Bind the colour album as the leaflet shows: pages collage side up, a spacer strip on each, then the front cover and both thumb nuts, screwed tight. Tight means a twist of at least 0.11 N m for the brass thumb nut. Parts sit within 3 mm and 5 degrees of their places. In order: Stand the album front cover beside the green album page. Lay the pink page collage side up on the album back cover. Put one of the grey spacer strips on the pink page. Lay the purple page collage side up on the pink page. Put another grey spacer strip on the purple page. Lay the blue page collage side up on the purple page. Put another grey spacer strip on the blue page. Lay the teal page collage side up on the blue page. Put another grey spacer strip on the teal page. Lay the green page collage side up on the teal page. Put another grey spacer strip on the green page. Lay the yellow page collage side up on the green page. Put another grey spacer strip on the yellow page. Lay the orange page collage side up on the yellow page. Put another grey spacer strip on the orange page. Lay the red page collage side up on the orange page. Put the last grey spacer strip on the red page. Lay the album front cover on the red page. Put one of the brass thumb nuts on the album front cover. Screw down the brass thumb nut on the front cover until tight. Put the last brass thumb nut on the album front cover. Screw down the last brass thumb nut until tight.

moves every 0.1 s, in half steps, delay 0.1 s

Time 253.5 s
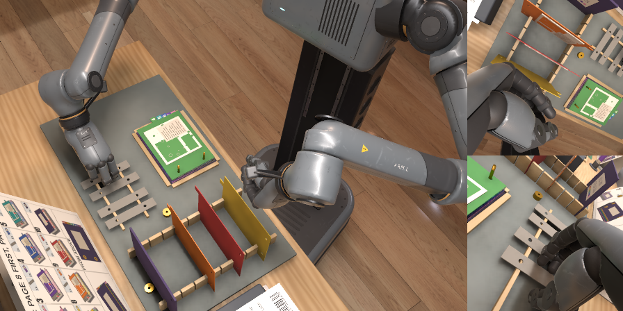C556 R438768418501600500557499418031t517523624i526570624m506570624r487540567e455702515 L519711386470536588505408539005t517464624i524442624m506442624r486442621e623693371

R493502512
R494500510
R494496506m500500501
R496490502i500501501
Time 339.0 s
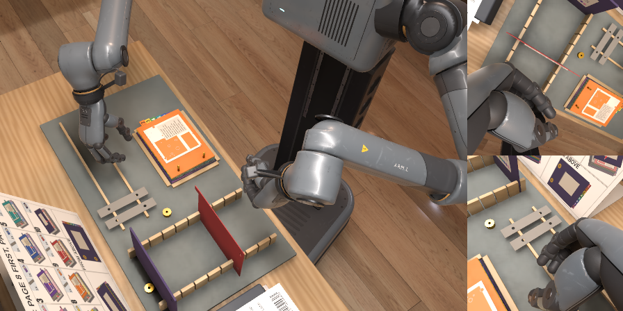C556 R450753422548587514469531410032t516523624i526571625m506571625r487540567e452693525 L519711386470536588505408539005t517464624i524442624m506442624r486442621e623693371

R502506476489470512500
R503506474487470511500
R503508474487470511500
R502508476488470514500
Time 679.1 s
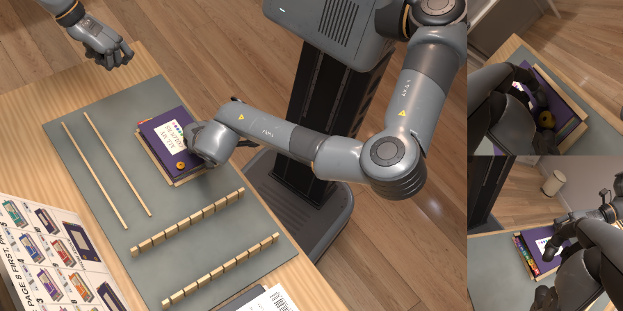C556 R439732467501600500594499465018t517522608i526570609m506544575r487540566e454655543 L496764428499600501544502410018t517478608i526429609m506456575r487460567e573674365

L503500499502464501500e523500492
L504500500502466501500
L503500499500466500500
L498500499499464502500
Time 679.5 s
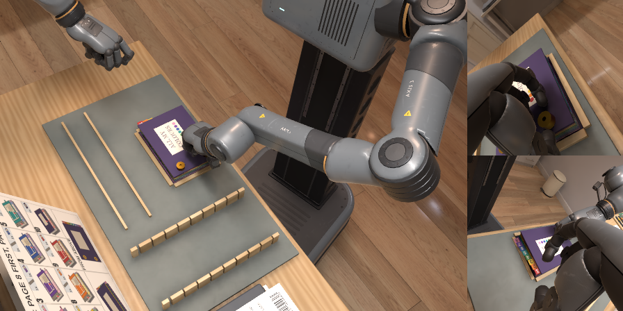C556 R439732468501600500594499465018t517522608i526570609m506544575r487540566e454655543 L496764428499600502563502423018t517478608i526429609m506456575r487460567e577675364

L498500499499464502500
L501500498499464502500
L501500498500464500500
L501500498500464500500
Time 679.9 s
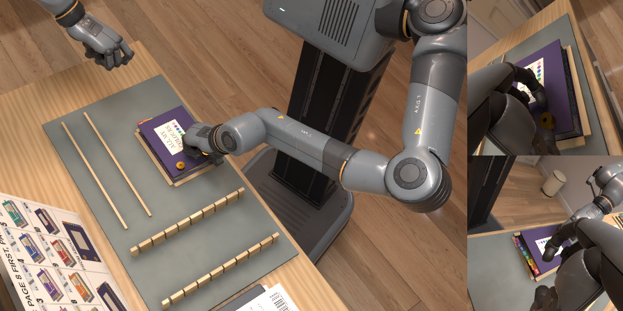C556 R439732468501600500594499465018t517522608i526570609m506544575r487540566e454655543 L497764427498600501584502445018t517478608i526429609m506456575r487460567e589690366

L500500500499464502500
L501500498499464502500
L501500498500464500500
L501500498500466500500
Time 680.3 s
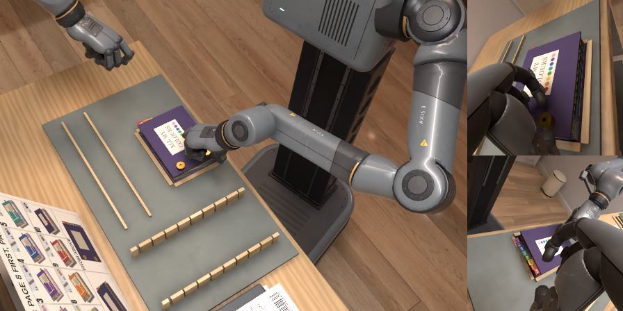C556 R439732468501600500594499465018t517522608i526570609m506544575r487540566e454655543 L497764427498600501594502466018t517478608i526429609m506456575r487460567e594698370

L501500498499466502500
L501500498499464502500e511536525
L503500499500464500500
L502500501498466499500
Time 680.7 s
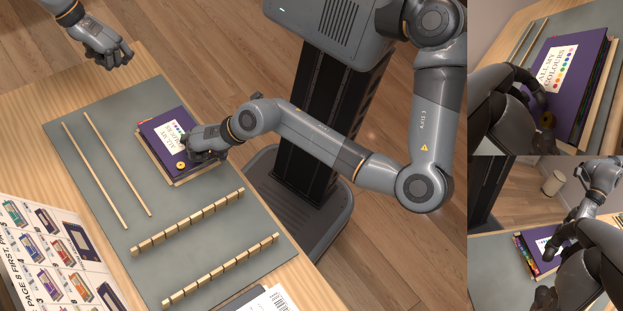C556 R439732468501600500594499465018t517522608i526570609m506544575r487540566e454655543 L497764426497600500600503496018t517478608i526429609m506456575r487460567e598708377

L502500501498466499500
L501500498500464500500
L501502498500464500500
L503502499498466499500
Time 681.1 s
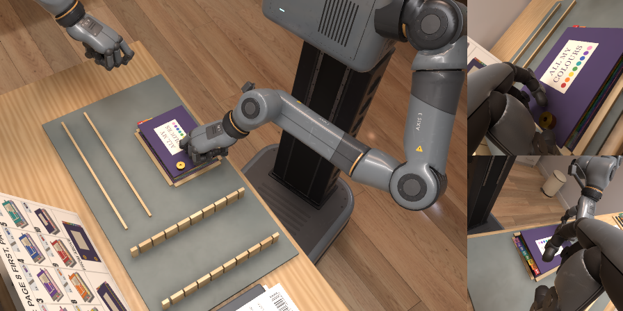C556 R439732468501600500594499465018t517522608i526570609m506544575r487540566e454655543 L497764426498600500597502523018t517478608i526429609m506456575r487460567e599715384

L503500499498466499500
L502500501499464502500
L502500501499464502500e488522530
L500500500498466499500e483518530
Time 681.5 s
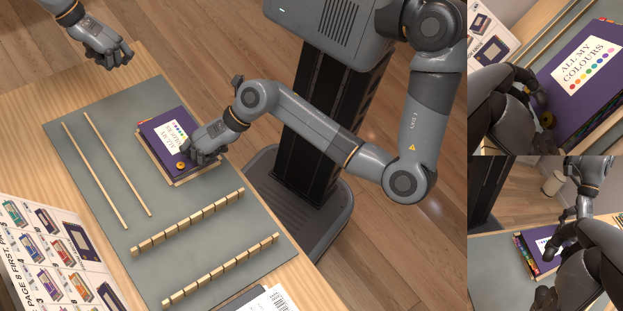C556 R439732468501600500594499465018t517522608i526570609m506544575r487540566e454655543 L498764426498600499590502544018t517478608i526429609m506456575r487460567e598720389

L500500500498466499500e484520532
L502500501500464500500e485520535
L503502499500464500500
L502500501500466500500
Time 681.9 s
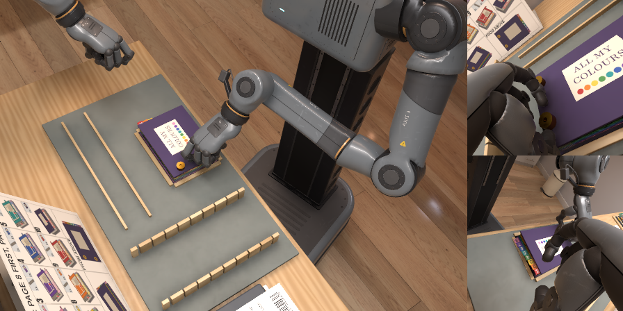C556 R439732468501600500594499465018t517522608i526570609m506544575r487540566e454655543 L498764426498600498572502569018t517478608i526429609m506456575r487460567e594725398

L502500501500466500500
L502498501498464499500
L502500501498468499500
L502500501500476500500
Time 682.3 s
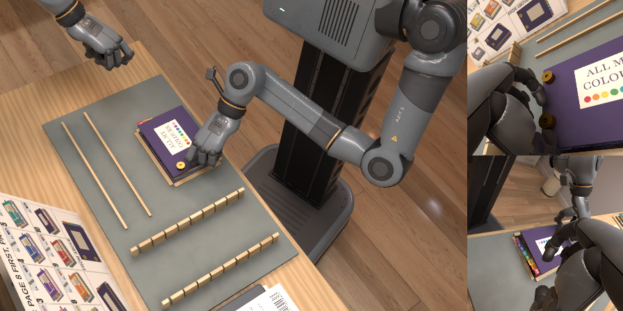C556 R439732468501600500594499465018t517522608i526570609m506544575r487540566e454655543 L498764426499600498552502586018t517478608i526429609m506456575r487460567e590729406

L502500501500486500500
hold
hold
hold
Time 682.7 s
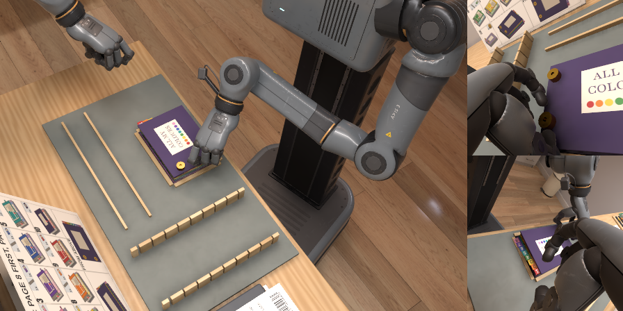C556 R439732468501600500594499465018t517522608i526570609m506544575r487540566e454655543 L498764426499600498544502590018t517478608i526429609m506456575r487460567e590729408

Lt500495499i499505500
hold
Lt500496500i499505500
Li499505500
Lt500503500i499505500
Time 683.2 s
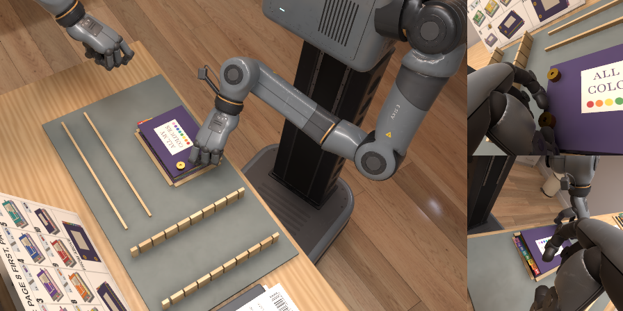C556 R439732468501600500594499465018t517522608i526570609m506544575r487540566e454655543 L498764426499600498544502590011t517473607i526434609m506456575r487460567e590729408

Lt500504500i499505500
Li499505500
Li499505500
Lt500500499i500501500
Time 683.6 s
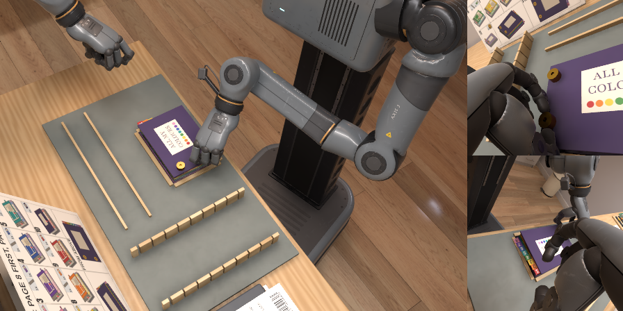C556 R439732468501600500594499465018t517522608i526570609m506544575r487540566e454655543 L498764426499600498544503590011t517477608i525442609m506456575r487460567e590729408

Lt500497499i500501498m500500499r500500499
Lt501495499i500503498m500500497r500500497
Lt501493499i500506497
L500500500t501496499i500505498m500500497r500500497
Lt500498499m500500497r500500497
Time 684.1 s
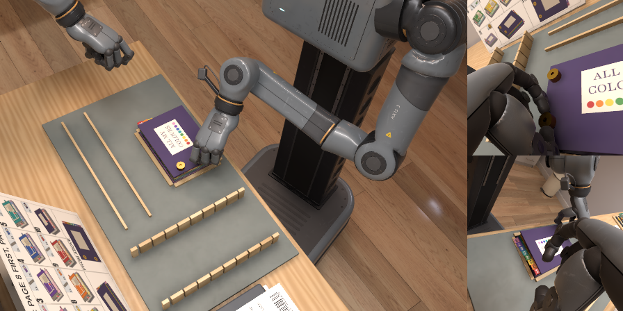C556 R439732468501600500594499465018t517522608i526570609m506544575r487540566e454655543 L498764426499600498544502590007t518473607i525442608m506456572r487460564e590729408

Lt500499500i500504499m500500497r500500497
L500502500m500500497r500500497
Lt500499499m500500497r500499498
hold
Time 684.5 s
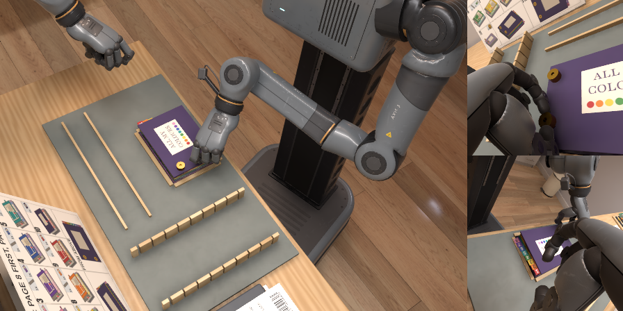C556 R439732468501600500594499465018t517522608i526570609m506544575r487540566e454655543 L498764426499600498544503590006t517472608i525442609m506456569r487460560e590729408

Lt500498499i499505498m500499498r500499499
Li500506497m500499498r500499498
Lt501497499m500499498
Lt501496498i500507496m500500498r500499498
Li499508496
Lt501496498m500500499
hold
L500502500500502500500
L500502500500510500500
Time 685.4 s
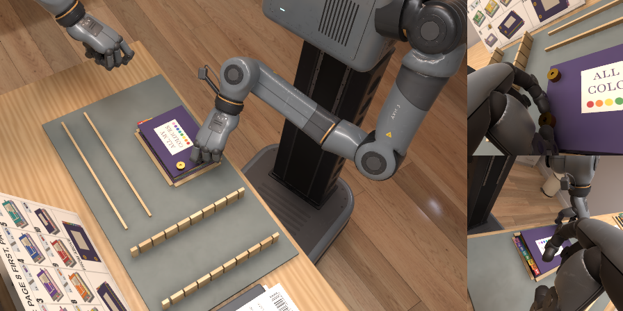C556 R439732468501600500594499465018t517522608i526570609m506544575r487540566e454655543 L498764426499600498544503590006t517471608i525442609m506455564r486457557e590729408

L500502500500520500500e508490474
L498504499500528500500e511486465
L498504499500534500500
L498504499501536498500
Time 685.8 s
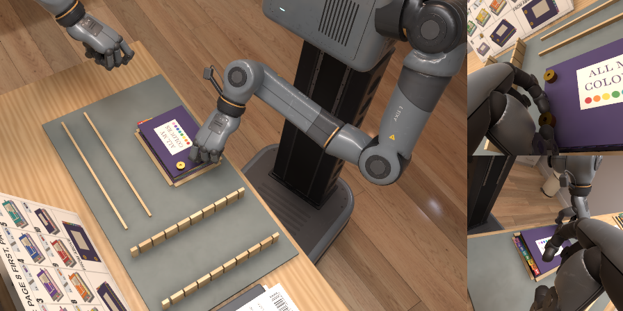C556 R440732468501600500594499465018t517522608i526570609m506544575r487540566e454655543 L498764426498600498558503581006t518471608i525442609m506455564r486457557e592727402

L498504499501534498500
L498504499500534500500
L498502499500536500500
L498502499500536500500
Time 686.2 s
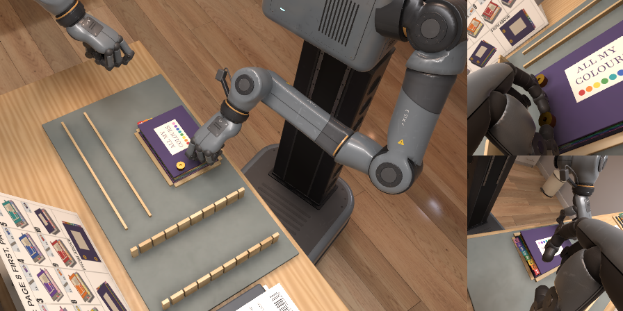C556 R440732468501600500594499465018t517522608i526570609m506544575r487540566e454655543 L498764426498600498577503564006t518471608i525442609m506455564r486457557e596723395

L497502501500536500500e510476462
L497502501500536500500e507474463
L498502499500536500500e508474465
L498502499500534500500e509474468
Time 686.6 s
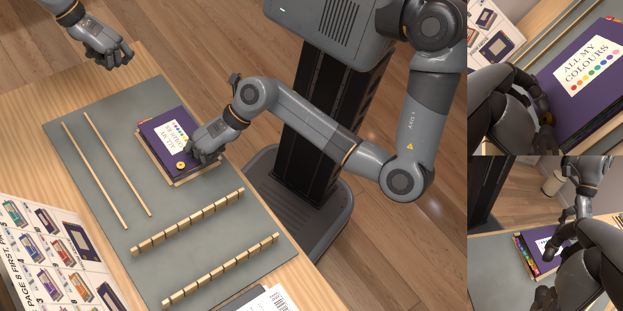C556 R440732468501600500594499465018t517522608i526570609m506544575r487540566e454655543 L497764426498600498590503544006t518471608i525442609m506455564r486457557e597720389

L500502500500534500500
L497502501500536500500
L497502501501536498500
L497502501501534498500
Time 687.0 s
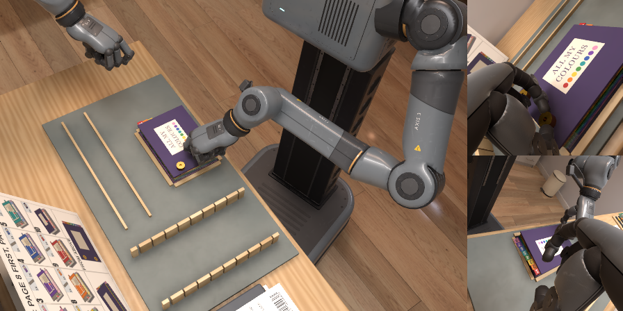C556 R440732468501600500594499465018t517522608i526570609m506544575r487540566e454655543 L497764426497600499599503516006t518471608i525442609m506455564r486457557e599712380

L497502501500534500500
L499502502500534500500
L499502502500534500500
L499502502500536500500e485460471
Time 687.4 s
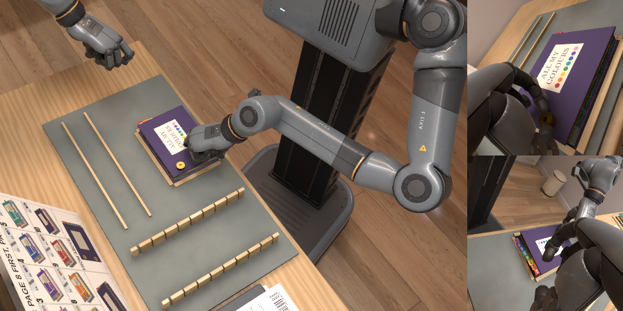C556 R440732468501600500594499465018t517522608i526570609m506544575r487540566e454655543 L497764426497600499600502494006t518471608i525442609m506455564r486457557e598708376

L499502502500536500500e480456470
L499504502500534500500
L499504502501534498500
L499502502501534498500
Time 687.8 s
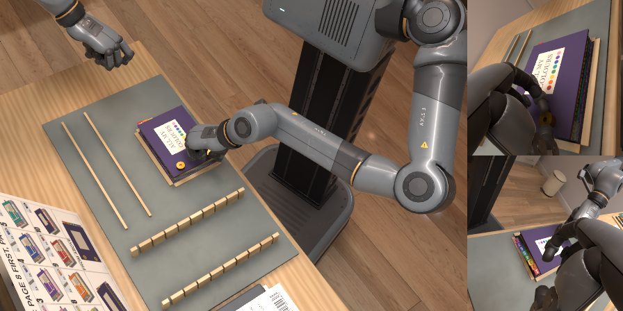C556 R440732467501600500594499465018t517522608i526570609m506544575r487540566e454655543 L496764427497600500594503465006t518471608i525442609m506455564r486457557e593696369

L499502502500536500500
L499502502500536500500
L501502503500534500500
L501502503500534500500
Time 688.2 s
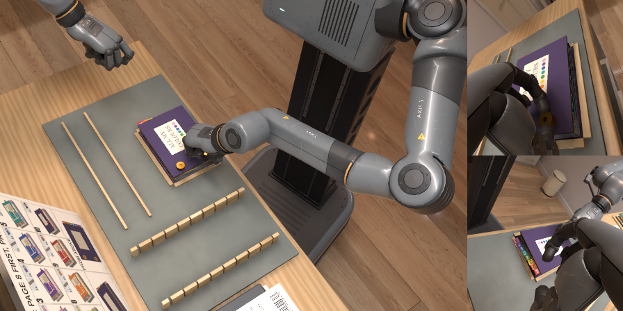C556 R439732468501600500594499465018t517522608i526570609m506544575r487540566e454655543 L496764427497600501581503441006t518471608i525442609m506455564r486457557e586685365

L501502503501534498500
L499504502499534497500
L499502502498536499500
L500502500498534499500e447444509
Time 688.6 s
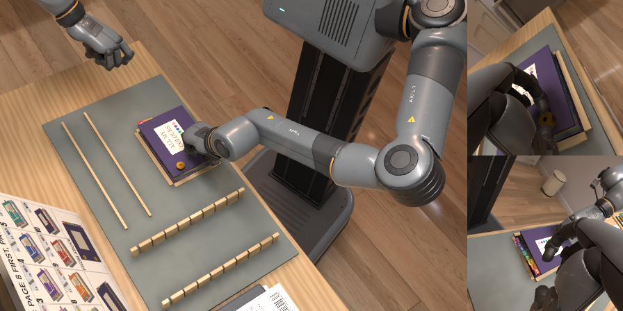C556 R440732468501600500594499465018t517522608i526570609m506544575r487540566e454655543 L496764428498600502563503423006t518471608i525442609m506455564r486457557e574672364

L500502500500534500500e459468511
L500502500500534500500
L502502501500536500500
L502502501498536499500
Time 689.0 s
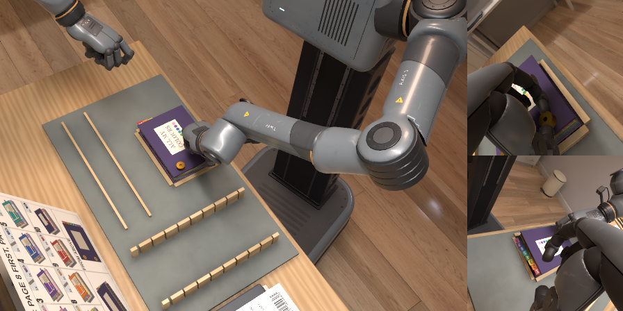C556 R439732468501600500594499465018t517522608i526570609m506544575r487540566e454655543 L496764428498600502545503411006t518471608i525442609m506455564r486457557e569668366

L502502501499536497500
L502502501501534498500
L502502501500534500500
L502502501500536500500e479512513
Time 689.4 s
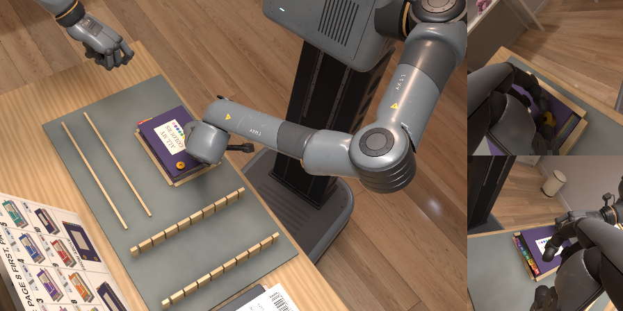C556 R439732468501600500594499465018t517522608i526570609m506544575r487540566e454655543 L496764428499600503517503401006t518471608i525442609m506455564r486457557e566675368

L502502501500536500500
L502502501500534500500
L502502501498534499500
L502502501498536499500
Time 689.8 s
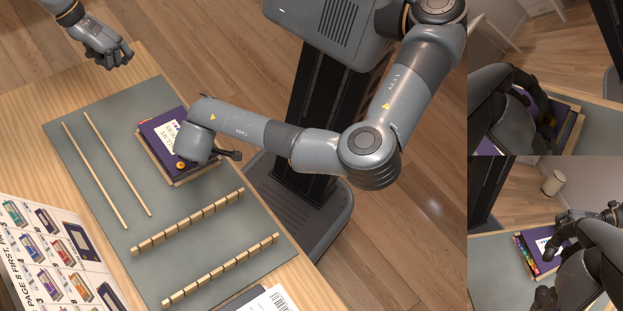C556 R439732468501600500594499465018t517522608i526570609m506544575r487540566e454655543 L496764429499600503490503401006t518471608i525442609m506455564r486457557e562677372

L502502501500536500500
L503502499500534500500e475504520
L503502499498534499500e473500519
L503502499498534499500t499498499i499507496e475502520
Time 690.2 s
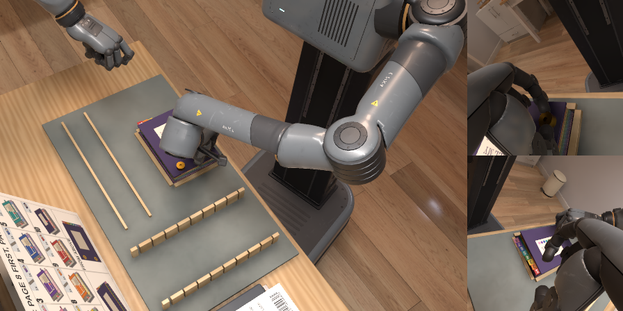C556 R439732468501600500594499465018t517522608i526570609m506544575r487540566e454655543 L497764429500600503468503405006t518471608i525442609m506455564r486457557e558678375

L503502499500534500500e477504521
L503502499500534500500e477502521
L503502499500534500500e477502521
L501502498500534500500
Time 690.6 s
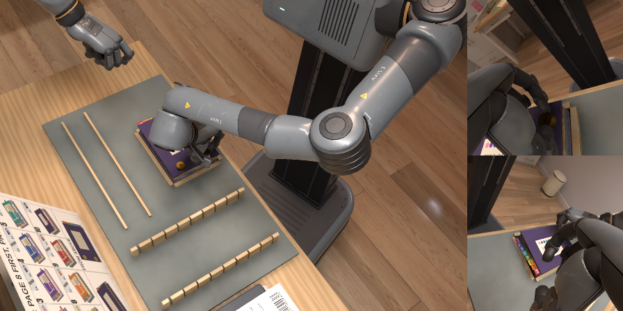C556 R439732468501600500594499465018t517522608i526570609m506544575r487540566e454655543 L497764429501600503444503417006t517471608i525442609m506455564r486457557e552678379

L501502498497536501500t501497498i500508495
L501502498497536501500
L501502498500534500500
L501502498500534500500
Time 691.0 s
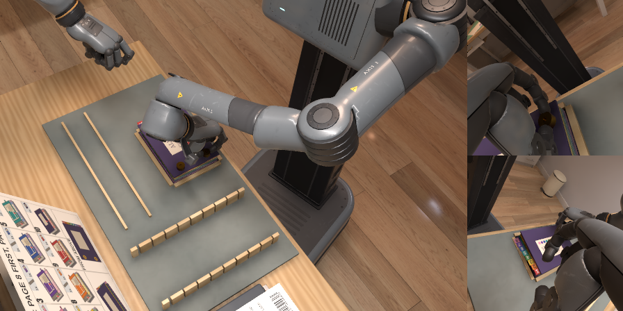C556 R439732468501600500594499465018t517522608i526570609m506544575r487540566e454655543 L498764429502600502424502435006t517471608i525442609m506455564r486457557e548679384

L503502499500534500500i499508496
L503502499499534502500e480492519
L503502499499530502500
L501502498498524499500
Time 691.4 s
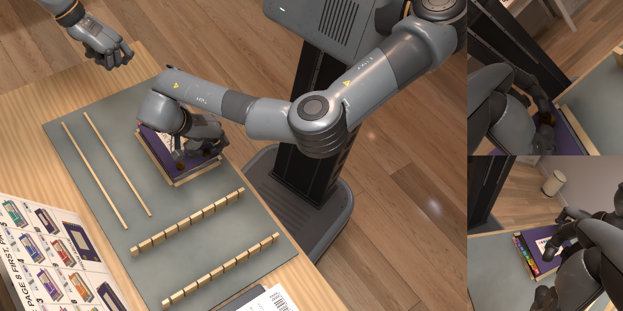C556 R439732468501600500594499465018t517522608i526570609m506544575r487540566e454655543 L498764429502600502409502459006t517471608i525442609m506455564r486457557e543678388

L501502498500516500500
hold
hold
Lt500498499i499506497
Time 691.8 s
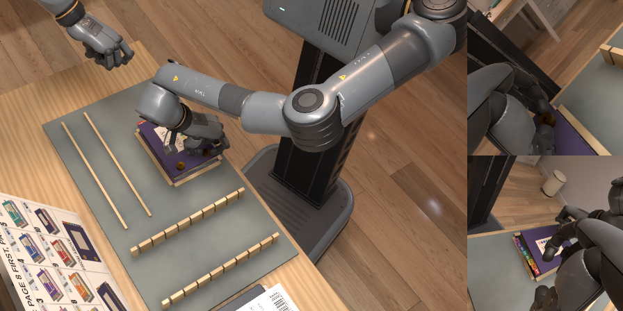C556 R439732468501600500594499465018t517522608i526570609m506544575r487540566e454655543 L498764429502600502405502468006t517471608i525442609m506455564r486457557e543678389

Lt500499500i500502499
Lt500501500i500499500
Lt500502500i500499500
Lt500502500i500498500
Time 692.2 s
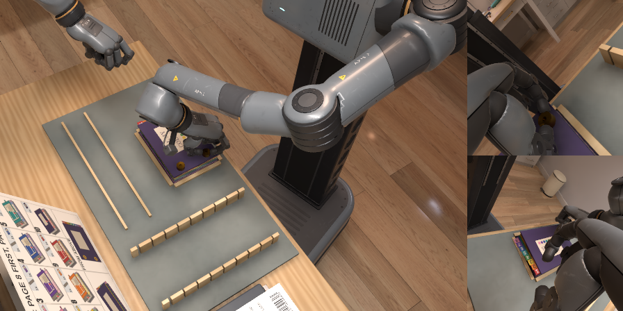C556 R439732468501600500594499465018t517522608i526570609m506544575r487540566e454655543 L498764429502600502405502468008t517472608i525440609m506455564r486457557e543678389

Lt500503500i500498500
Lt501506500i501493500m500500502r500501502
Lt500507501i501490500m500501505r500501505
Lt500503500m500502507r500501505
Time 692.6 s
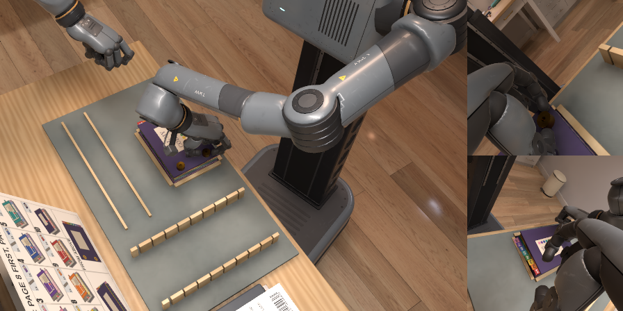C556 R439732468501600500594499465018t517522608i526570609m506544575r487540566e454655543 L498765429502600502406502467015t517477608i526436609m506455565r487458558e543678389

Lt500499500m500501507r500501506
Li500499500m500500506r500501505
L500500500500498500500
L500498500500496500500r500500502
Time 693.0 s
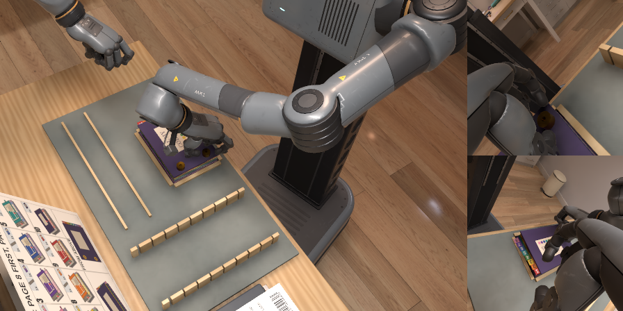C556 R439732468501600500594499465018t517522608i526570609m506544575r487540566e454655543 L498765429502600502406502467018t517478608i526430609m506457574r487460565e543678389

L500498500500486500500
L500500500500476500500
L500500500500470500500
L498498499500466500500
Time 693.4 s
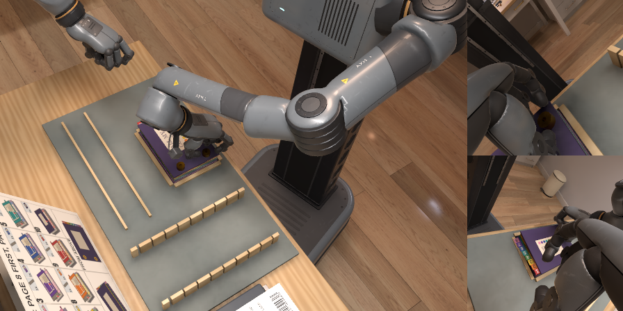C556 R439732468501600500594499465018t517522608i526570609m506544575r487540566e454655543 L498764429502600502412502453018t517478608i526430609m506457574r487459566e545678387

L497500501500464500500
L498502499500464500500e515498481
L497500501500466500500
L498498499500466500500
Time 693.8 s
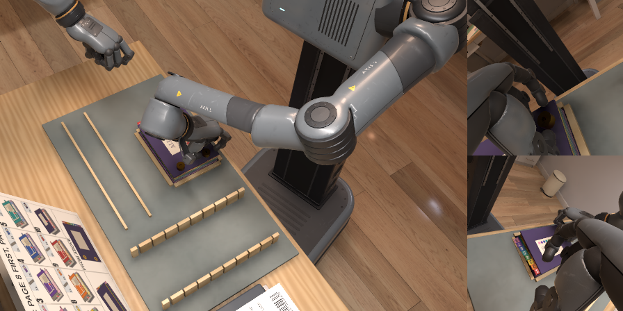C556 R439732468501600500594499465018t517522608i526570609m506544575r487540566e454655543 L497765429502600502428502431018t517478608i526430609m506457574r487459566e548678383

L500498500502464501500
L500498500502464501500
L499500497500464500500
L499500497500466500500e521494480
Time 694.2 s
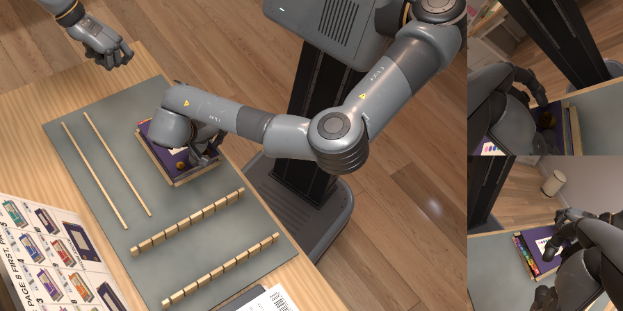C556 R439732468501600500594499465018t517522608i526570609m506544575r487540566e454655543 L497764429501600502446502416018t517478608i526430609m506457574r487459566e552679379

L498500499500466500500e521492480
L498500499500464500500e523494479
L498500499502464501500e527496481
L498498499502466501500
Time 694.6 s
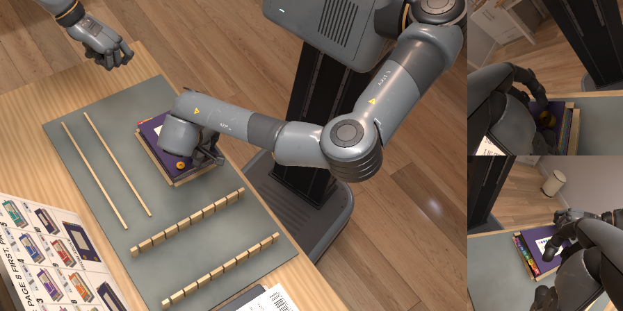C556 R439732468501600500594499465018t517522608i526570609m506544575r487540566e454655543 L497764429501600502470502405018t517478608i526430609m506457574r487459566e557678375

L500500500500466500500
L500502500500464500500
L499500497500464500500
L499500497502466501500e522486482
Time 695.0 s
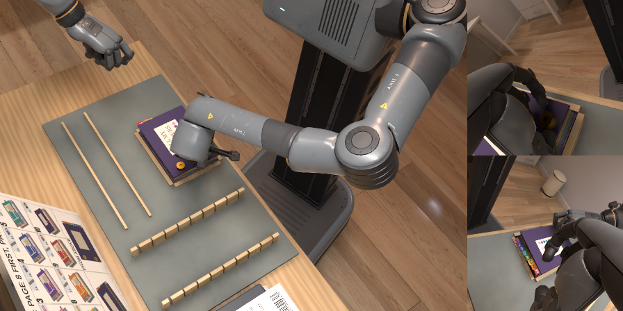C556 R439732468501600500594499465018t517522608i526570609m506544575r487540566e454655543 L496764428500600502500502400018t517478608i526430609m506457574r487459566e564676370

L501500498502466501500
L501500498500466500500
L499500497499464502500
L501500498499464502500
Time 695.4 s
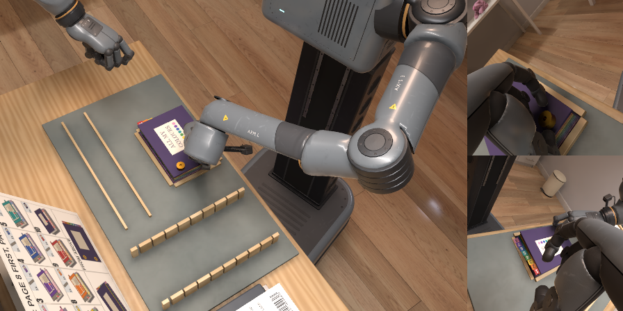C556 R439732467501600500594499465018t517522608i526570609m506544575r487540566e454655543 L496765428499600502526502403018t517478608i526430609m506457574r487459566e568672367

L501498498500466500500
R500500500 L499500497500466500500
L499502497500464500500e497464498
L501500498500464500500e502472497
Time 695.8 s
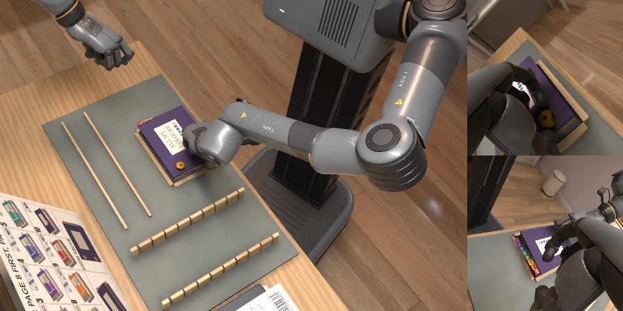C556 R439732468501600500594499465018t517522608i526570609m506544575r487540566e454655543 L496764427499600502547502412018t517478608i526430609m506457574r487459566e569668366

L502498501500466500500e521506491
L503500502502466501500e549548486
L503500499502464501500e563572490
L502500497499464502500e564578497
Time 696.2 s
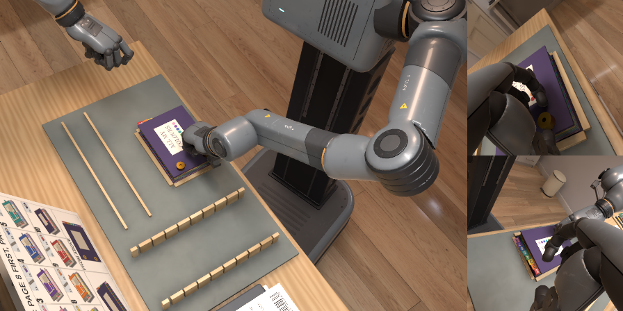C556 R439732468501600500594499465018t517522608i526570609m506544575r487540566e454655543 L497764428499600502571502430018t517478608i526430609m506457574r487459566e577673364

L500502496499464502500e557574505
L498500499499464502500
L498500499500464500500
L498500499500464500500
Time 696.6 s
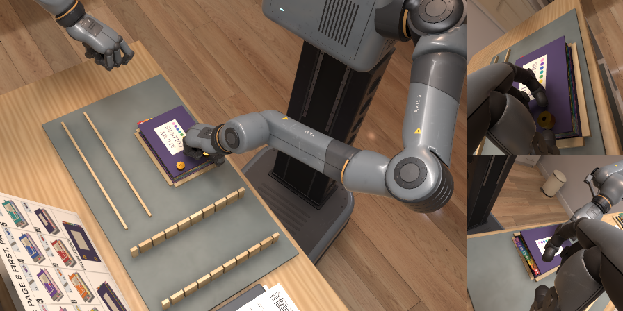C556 R439732468501600500594499465018t517522608i526570609m506544575r487540566e454655543 L496764427498600501586502448018t517478608i526430609m506457574r487459566e586684365

L501500498499464502500
L503500499499466502500
L501500498500466500500
L500500500500464500500
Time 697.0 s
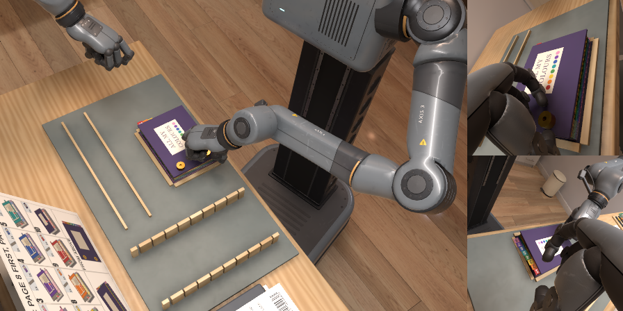C556 R439732467501600500594499465018t517522608i526570609m506544575r487540566e454655543 L497764426498600501597502476018t517478608i526430609m506457574r487459566e594698370

L500500500499464502500
L500500500499466502500
L501500498498466499500e503532523
L501500498498464499500e501528523
